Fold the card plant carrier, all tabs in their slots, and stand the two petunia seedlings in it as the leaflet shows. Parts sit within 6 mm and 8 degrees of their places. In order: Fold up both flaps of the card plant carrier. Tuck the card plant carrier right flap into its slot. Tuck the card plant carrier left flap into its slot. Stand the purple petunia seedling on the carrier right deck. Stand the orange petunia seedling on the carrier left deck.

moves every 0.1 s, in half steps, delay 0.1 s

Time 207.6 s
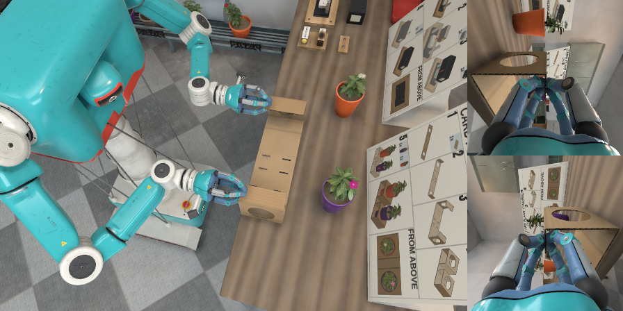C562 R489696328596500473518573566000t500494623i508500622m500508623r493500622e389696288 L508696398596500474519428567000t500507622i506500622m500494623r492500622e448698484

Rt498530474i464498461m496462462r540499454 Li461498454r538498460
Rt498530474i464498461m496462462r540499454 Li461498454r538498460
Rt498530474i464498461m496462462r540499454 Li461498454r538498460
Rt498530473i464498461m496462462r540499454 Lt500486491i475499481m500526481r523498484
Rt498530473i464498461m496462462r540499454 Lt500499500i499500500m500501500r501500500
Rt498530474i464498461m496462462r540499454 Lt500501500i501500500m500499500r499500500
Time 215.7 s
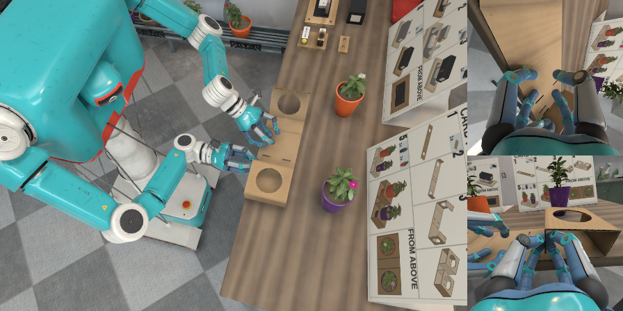C562 R497712357596500473483577439000t500494622i508500622m500508623r493500622e415691309 L509714380568564464573446542036t500525623i524500623m500475623r475500623e459690469

R499506503492498501500t497529475i466497465m494463465r540498453
R499506503493498503500t496529475i466497465m494463465r540498453 Lm500492502
R499504503491500503500t496529475i466497465m494463465r540498452
R499504503492500501500t496529475i466497465m493463465r540498452
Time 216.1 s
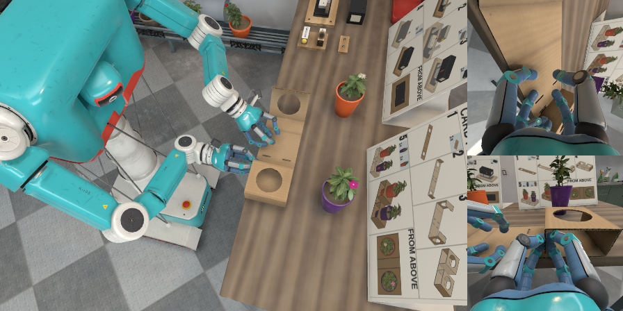C562 R497713357596500474482573434000t500494622i508500622m500508623r493500622e415691309 L509714380568564464573446542037t500525623i525500623m500474623r475500623e458690469

R499504503t496529475i466497465m493464465r540498452
Rt496529475i466497465m493464465r540498452
R498504501t496529475i466497465m493464465r540498452
Rt496529475i466497465m493464465r540498452 Lm500493503
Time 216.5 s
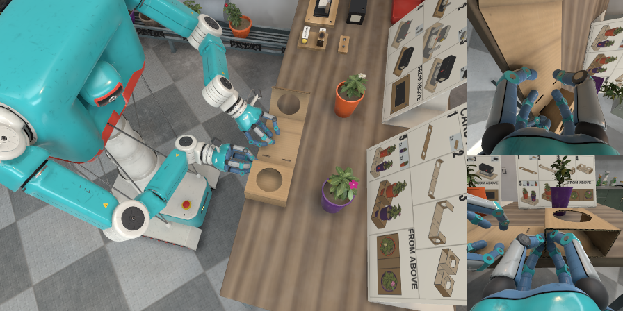C562 R497714357596499473482571432000t500494622i508500622m500508623r494500622e416691310 L509714380568564464573446542037t500525623i525500623m500474623r475500623e458690469

Rt496529475i466497465m493464465r540498452
Rt496529475i466497465m493464465r540498452 Lm500494503
Rt496529475i466497465m493464465r540498452
R498500501t496529475i466497465m493464465r540498452
R498502501t496529475i466497465m493464465r540498452 Li508500502
R498504501t496529475i466497465m493464465r540498452
R500506500t496529475i466497465m493464465r540498452 Lm500494501
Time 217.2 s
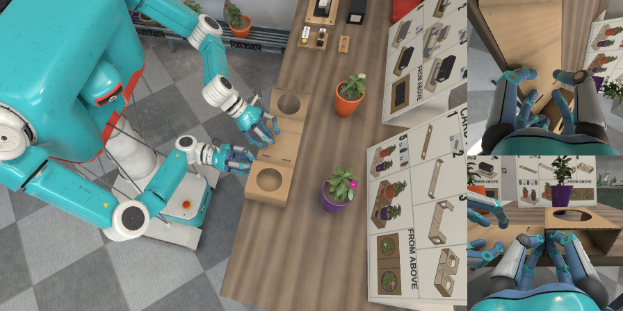C562 R497715357596499473481571432000t500494622i508500622m500508623r494500622e416692310 L509714380568564464573446542037t500525623i526500623m500475624r475500623e459690469

Rt496529475i466497465m493464465r540498452
Rt496529475i466497465m493464465r540498452
Rt496529475i466497465m493464465r540498452
Rt496529475i466497465m493464465r540498452 Li507500502
Rt496529475i466497465m493464465r540498452
R500502500t496529475i466497465m493464465r540498452 Lm500495501
R500496500t496529475i466497465m493464465r540498452
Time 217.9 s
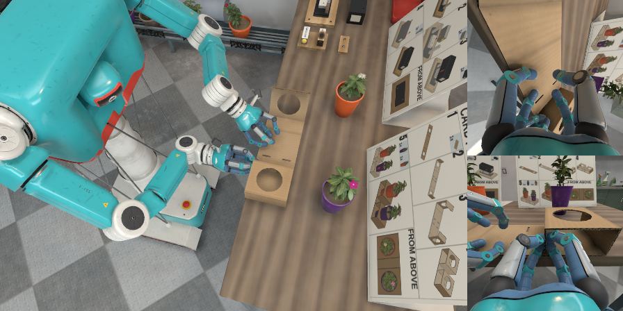C562 R497715357596499473482571432000t500494622i508500622m500508623r494500622e416692310 L509714380568564464573446542037t500525623i526500623m500475624r475500623e458690469

Rt496529476i466497466m493464466r540498453
Rt496529476i467497466m493464466r540498453
Rt496529475i467497466m493464466r540498452
Rt496529475i467497466m493464466r540498452
Rt498523483i472498476m496469474r534498467 Li506500502
Rt499509495i489499493m497489493r514499491
Rt500499500i501500500m500501500r499500500 Lm500496501
Rt500498500i502500500m500502500r498500500 Li506500501m500496500
Rt500497500i503500500m500503500r497500500
Rt500496500i504500500m500504500r496500500
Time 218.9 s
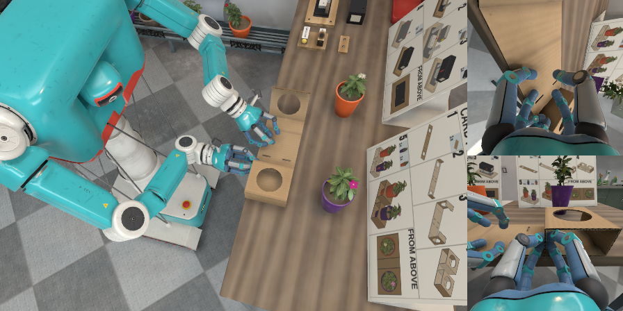C562 R497714357596500473482571432004t500492623i510500622m500509623r492500623e416691310 L509714380568564465573446542037t500525623i525500623m500475623r475500623e459690469

Rt500493500i508500501m500507500r493500500
Rt500493499i510500501m500508500r492500500 Li506500502
Rt500496500i510500502m500509501r492500501
Rt500499500i505500501m500509502r492500501 Lm500497502
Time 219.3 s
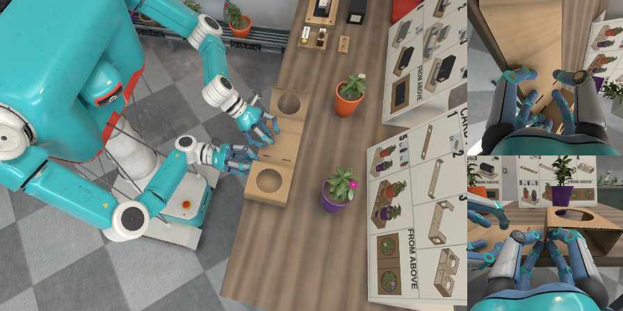C562 R497714358596499474482571432013t500485623i516500622m500511622r488500622e416691310 L509714380568564464573446542037t500525623i525500623m500474623r475500623e459690469

Ri498500500r493500502
Ri496500500m500508502r493500502
R501502497m500508503 Li505500502
R497502499r494500503 Lm500497501
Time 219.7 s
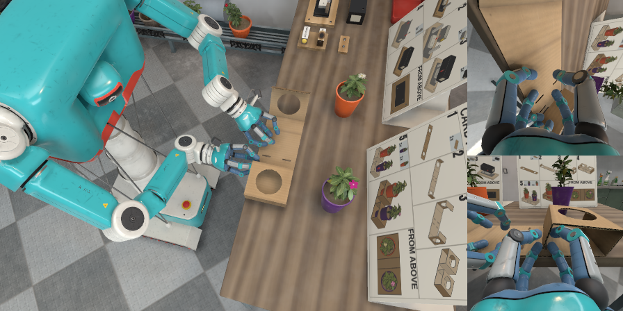C562 R497714358597499474482571432017t500484623i518500623m500515622r485500622e416691310 L509714380568564464573446542037t500525623i525500623m500475623r475500623e458690469

R491502499
R485500501
R482500503t500501499i498500499m500501500r500500499
R477498502t500505498i493500497m500491496r509500496
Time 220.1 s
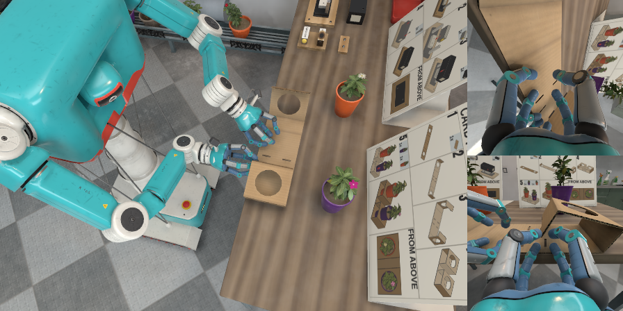C562 R495714358596500474482571432023t500484623i516500623m500520624r480500624e415692309 L509714380568564464573446542037t500525623i525500623m500475623r475500623e459690469

R477496496t500500501i500500501m500495499r504500499
R479496482t500499501i502500501r502500500 Lm500498501
R480496469 Li505500501
R481496454e488488455
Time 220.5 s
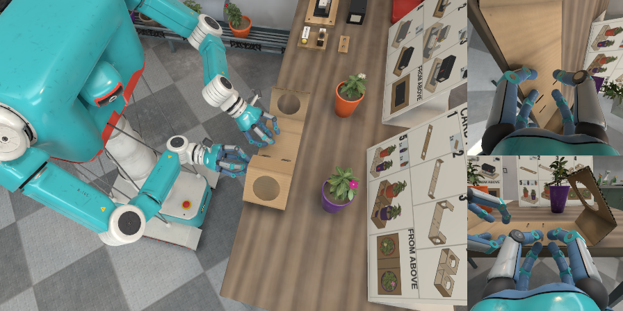C562 R490714357596500474482571432017t500485623i514500623m500516623r484500623e413693307 L509714380568564464573446542037t500525623i525500623m500475623r475500623e459690469

R483496442
R484496435
R484498433
R487498443
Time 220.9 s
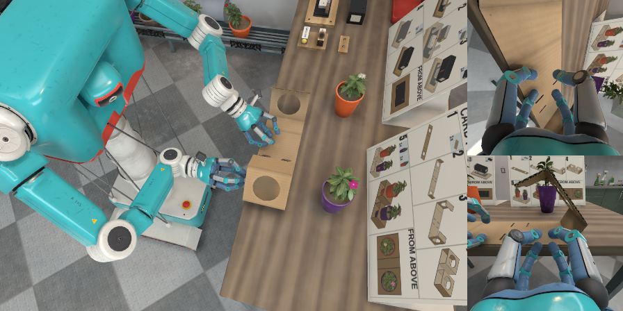C562 R486714345596500474482571432018t500484623i516500623m500516623r484500623e409690296 L509714380568564464573446542037t500525623i525500623m500475623r475500623e459690469

R491498459
R499496475
R504496488
hold
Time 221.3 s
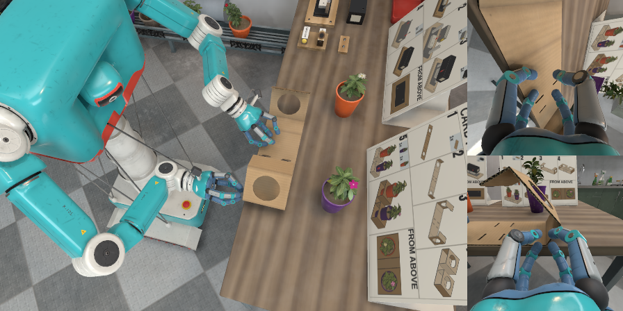C562 R484714335596500474482571432018t500484623i516500623m500516623r484500623e405687288 L509714380568564464573446542036t500525623i525500623m500475623r475500623e459690469

hold
hold
R500488506514500497500t500493500i506500500m500506500r494500500
R500478513530500493500
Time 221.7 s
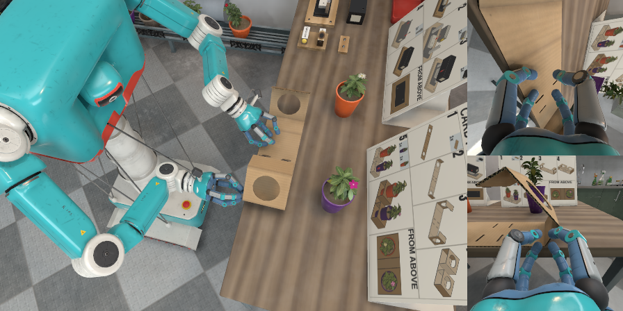C562 R484714335596500474482572433019t500484623i516500623m500516623r484500623e405687288 L509714380568564464573446542036t500525623i525500623m500475623r475500623e459690469

R497476516535500491500t500495500 Lm500498500
R497476514537500490500
R497476514537500490500
R499474513535500491500 L499506503i505500502
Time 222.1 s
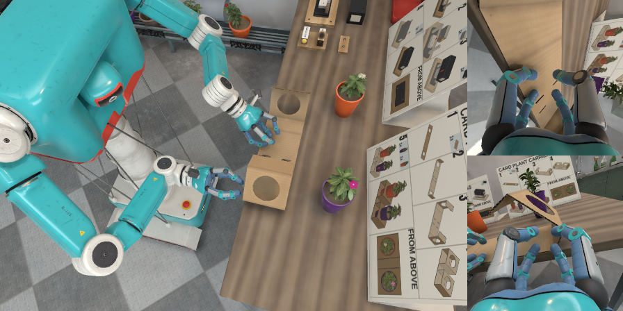C562 R484709338596500474487588454030t500478623i522500623m500522623r478500623e403689289 L509714380568564464573446542036t500525623i525500623m500475623r475500623e459690469

R499474515535500491500
R499476515534500489500e499506509
R502476516533500490500 Lm500497501
R507476519533500492500
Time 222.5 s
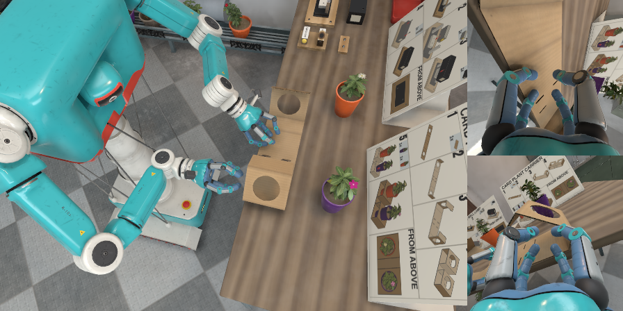C562 R484704341596500474494598479031t500478623i522500623m500522623r478500623e402691291 L509714380568564465573446542036t500525623i524500623m500475623r475500623e458690469

R510478520533500492500
R510478520533500490500
R509478518533500490500
R507478519533500492500 Li506500502
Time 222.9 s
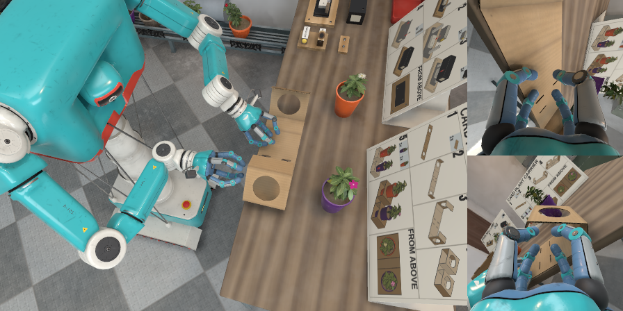C562 R486700346596500474501600504031t500478623i522500623m500522623r478500623e403693295 L509714380568564465573446542036t500525623i524500623m500475623r475500623e458690469

R509478518533500492500
R510478520533500492500
R510478520533500490500
R509478518531500491500
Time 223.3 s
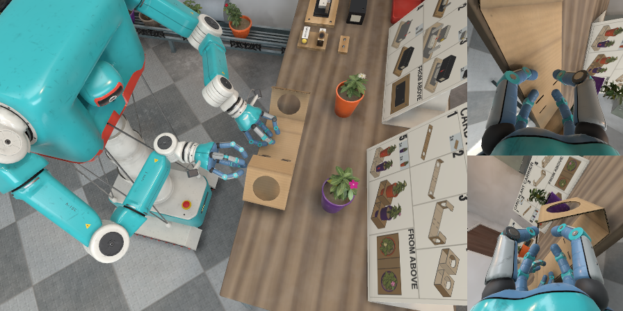C562 R488696350596500474508595529031t500478623i522500623m500522623r478500623e403696299 L509714380568564465573446542036t500525623i524500623m500475623r475500623e458690469

R504486511519500495500 Lm500497502
hold
R500496500
hold
Li507500502
R506496498 Lm500496501
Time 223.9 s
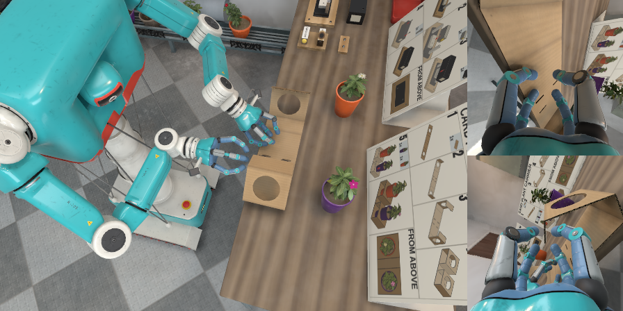C562 R489694352596500474511591540031t500478623i522500623m500522623r478500623e404697302 L509714380568564464573446542036t500525623i525500623m500476624r475500623e458690469

R511496496
R517496494e511490496
R519496493
R519496493
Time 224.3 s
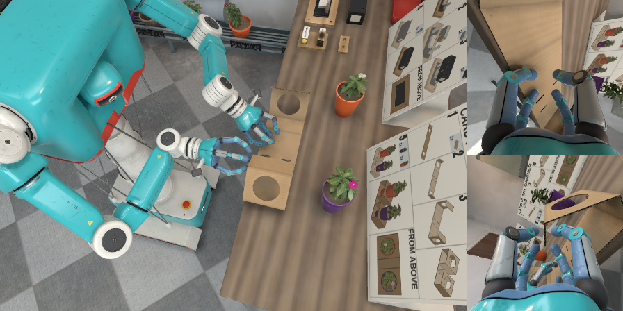C562 R491693351596500474511591540031t500478623i522500623m500522623r478500623e405696302 L509714380568564464573446542036t500525623i525500623m500476623r475500623e458690469

R515496494
R507496497
hold
hold
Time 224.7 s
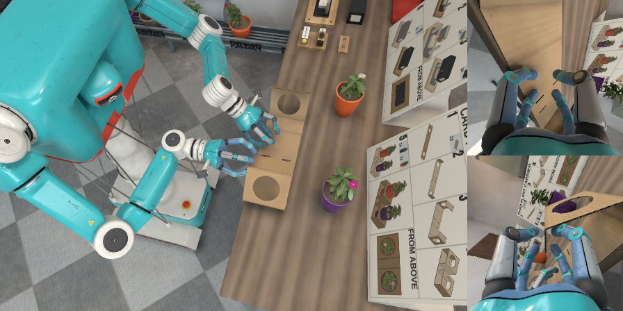C562 R494693350596500474511591540031t500478623i522500623m500522623r478500623e406695302 L509714380568564464573446542036t500525623i525500623m500476623r475500623e458690469

Rt500505500i495500500m500495500r505500500 Li507500501m500495500
hold
Rt500505500i494500500m500495500
Rt500505500i494500500m500494500r505500500
Rt500505500i494500500m500495500r505500500
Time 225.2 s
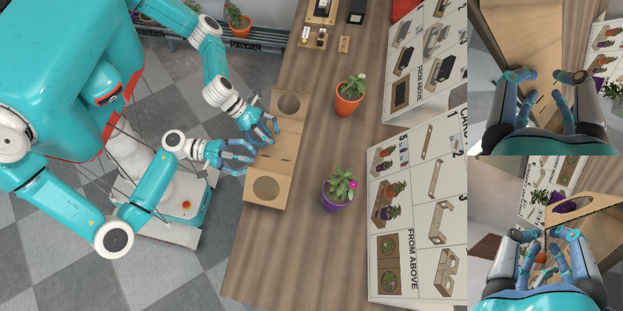C562 R494693350596500474511591540022t500483623i518500623m500518623r482500623e406695302 L509714380568564465573446542036t500525623i525500623m500475622r475500623e458690469

Rt500505500i494500500m500494500r505500500
Rt500505500i494500500m500494500r505500500 Lm500496502
Rt500505500i494500500m500494500r505500500 Li508500503
Rt500505500i493500500m500494500r505500500
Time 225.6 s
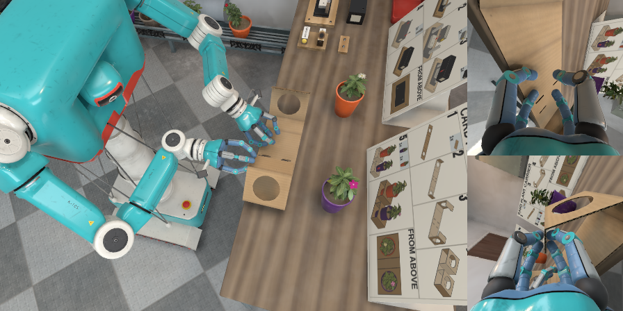C562 R494693350596500474511591540010t500489623i511500624m500512624r487500623e406695302 L509714380568564465573446542036t500525623i525500623m500475622r475500623e458690469

Rt500500499i498500499r506500500 Lm500495502
Rt500507496i488500493m500489494r510500495
Rt500520486i471500477m500472478r527500479
Rt500530476i460500460m500462460r538500462
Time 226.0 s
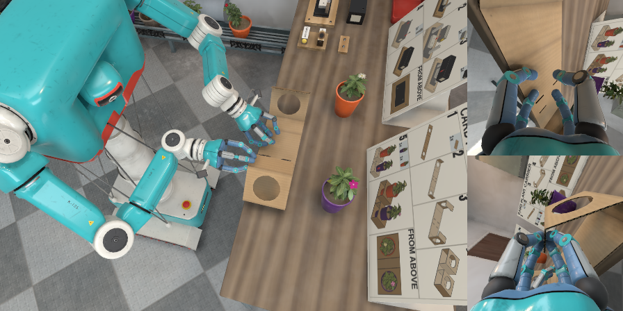C562 R494693350596500474511591540005t500490623i509500624m500509625r490500624e406695302 L509714380568564465573446542036t500525623i525500623m500475623r475500623e458690469

Rt500531473i459500455m500460455r539500457
Rm500461456r538500458
R501498502496500501500t500529474
R502502506488500502500
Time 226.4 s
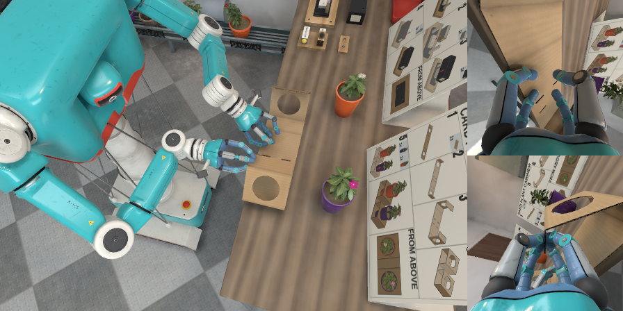C562 R494693350596500473511591540000t500493622i507500623m500507623r492500623e406695302 L509714380568564464573446542036t500525623i525500623m500475623r475500623e458690469

R501506508481500505500
R502508510477500507500
R502510512476500505500
R502514512474500505500
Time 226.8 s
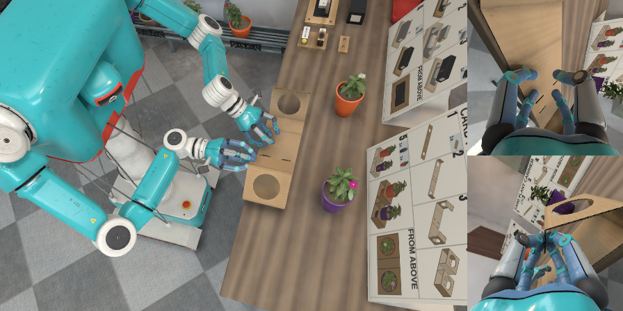C562 R495695352596500473507596526000t500493622i507500623m500507623r492500623e408694302 L509714380568564464573446542036t500525623i525500623m500475623r475500623e458690469

R502514510472500506500
R501514508470500507500 Li509500502
R501514508469500507500
R502516510469498507500
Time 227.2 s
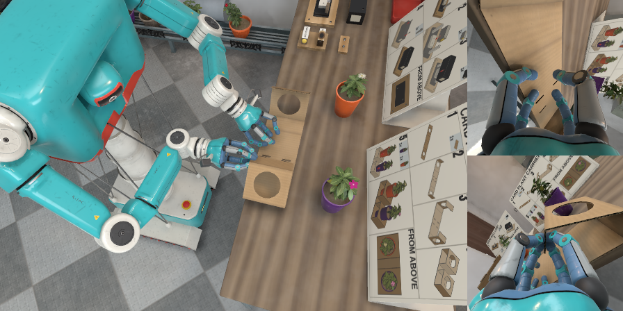C562 R495699354596500473502600505000t500493622i507500623m500507623r492500623e410693304 L509714380568564464573446542036t500525623i525500623m500475623r475500623e458690469

R502516510469498507500
R501516508467500508500
R500516506467500508500
R500516506469500509500e514490503
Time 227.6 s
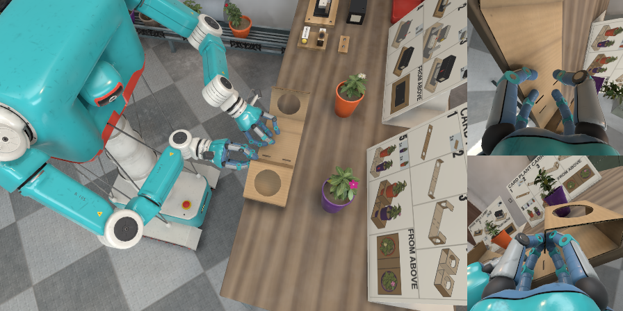C562 R496703355596500473495598481000t500493622i507500623m500507623r492500623e412692305 L509714380568564464573446542036t500525623i525500623m500475623r475500623e458690469

R500516506469500509500
R500516504469500507500
R499516503470498507500 Lm500494502
R499514503472498506500
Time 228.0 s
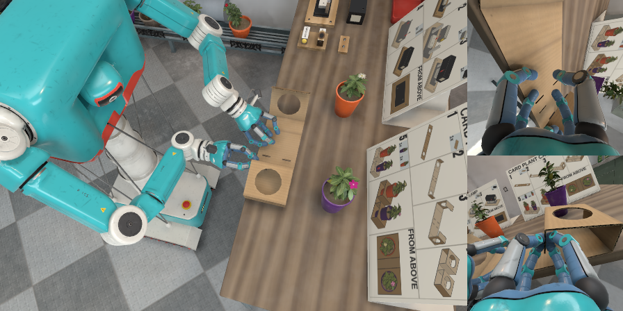C562 R496707356596500473488590459000t500493622i507500623m500507623r492500623e415691307 L509714380568564464573446542036t500525623i525500623m500475623r475500623e459690469

R501512502473500508500
R499512503475500507500
R499510503477498507500t500528475i460500456r538500457 Li509500502
R498510501479498506500 Lm500494501
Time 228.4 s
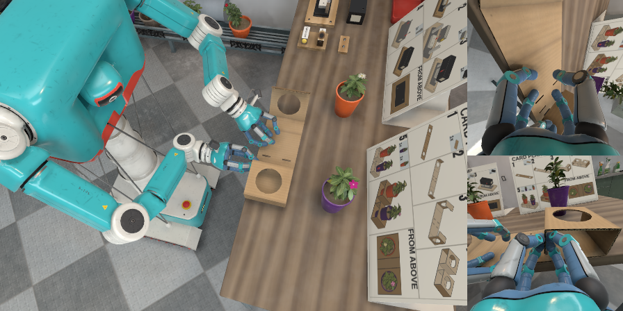C562 R496711357596500473483580442000t500493622i507500623m500507623r492500623e417690308 L509714380568564464573446542036t500525623i525500623m500475623r475500623e459690469

R498506501484500504500
hold
hold
hold
R499498503497498499500
